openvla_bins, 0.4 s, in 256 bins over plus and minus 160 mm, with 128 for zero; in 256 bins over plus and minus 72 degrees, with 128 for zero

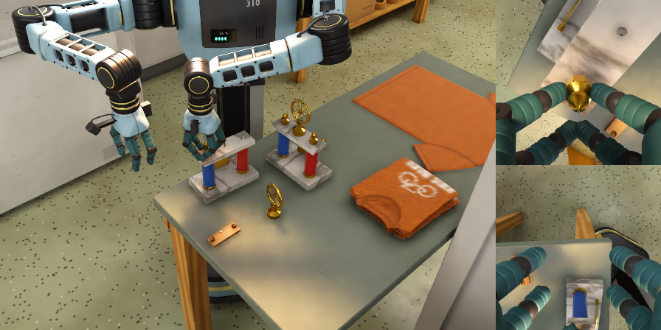R -255 -24 1134, 0 74 67, -61 -53 58, 49, tips 19 -33 131, 19 33 131, -19 32 131, -19 -32 131. L -111 -33 1263, 0 74 67, 95 22 -24, 15, tips 18 16 130, 19 -15 130, -19 -6 130, -19 4 131. Base. Camera 985, 0 -74 -67

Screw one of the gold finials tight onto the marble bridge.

128 128 128 128 128 128 114 128 128 128 128 128 128 128 128 128 128 128 128 128 129 128 128 128 128 0 128 128 128 128 128 128 128 128 128 128 128 128 128 128 128
